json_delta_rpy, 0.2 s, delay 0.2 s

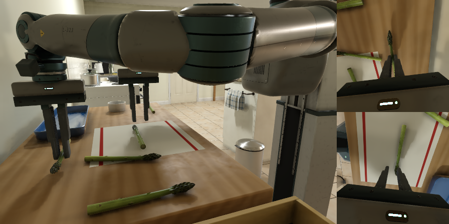R 569 72 51, 0 0 -100, 98 18 0, 30. L 742 292 36, 0 0 -100, 98 21 0, 10. Base. Camera 539 742 235, -10 -96 -24, -99 11 -2

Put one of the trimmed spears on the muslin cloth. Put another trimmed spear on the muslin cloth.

{"right": {"position": {"x": -6.2, "y": -43.1, "z": 0.1}, "rotation": {"roll": -0.1, "pitch": 0.1, "yaw": -0.5}, "grip": 0.24}, "left": {"position": {"x": -13.8, "y": -17.4, "z": 1.0}, "grip": 0.06}}
